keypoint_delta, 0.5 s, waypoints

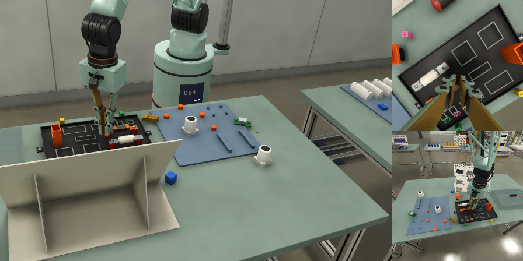R -228 762 1103, 0 100 0, -94 0 33, 9. Base. Camera 1617, 5 56 83, 100 -10 0

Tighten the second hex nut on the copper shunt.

R492500509478500492519500509
